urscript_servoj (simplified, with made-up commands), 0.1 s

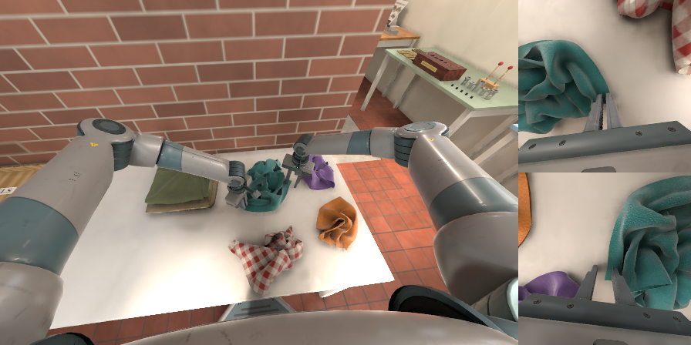R joints 74 33 -109 79 81 -57 -100, 650 -229 815, 3 6 -100, 50 86 7, 33. L joints 81 12 -123 94 69 -53 -31, 553 12 821, 9 -6 -99, -83 54 -11, 8. Torso joints 844. Base. Head -7 51. Camera 131 -10 1563, 63 -7 -78, -11 -99 0
right: servoj([1.2923, 0.5770, -1.9036, 1.3767, 1.4204, -0.9892, -1.7427])
right: rq_move(189)
left: servoj([1.4055, 0.2149, -2.1412, 1.6375, 1.2126, -0.9288, -0.5368])
left: rq_move(239)
set_torso([0.844])
set_base([0.000, 0.000, 0.0000])
set_head([-0.1137, 0.8838])

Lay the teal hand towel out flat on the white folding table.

right: servoj([1.2862, 0.5680, -1.9081, 1.3640, 1.4193, -0.9916, -1.7429])
right: rq_move(188)
left: servoj([1.4225, 0.2326, -2.1422, 1.6837, 1.2133, -0.9488, -0.5189])
left: rq_move(188)
